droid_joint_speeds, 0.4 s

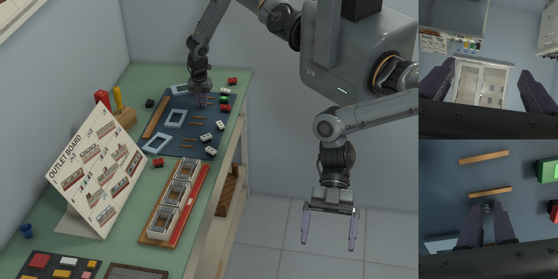R joints 41 100 -107 88 -25 10 41, 119 -687 32, 0 0 -100, -66 75 0, 20. L joints 142 47 -147 129 -81 -39 -156, 511 431 420, 66 56 -50, -64 77 0, 94. Torso joints 605. Base. Camera 1165 1009 1403, -42 -66 -62, -81 58 -7

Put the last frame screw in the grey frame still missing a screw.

[0.00, -0.01, 0.00, -0.01, 0.01, 0.00, 0.00, 1.00, 0.00, 0.00, 0.00, 0.00, 0.00, 0.00, 0.00, 0.00, 0.000, 0.000, 0.000, 0.000]
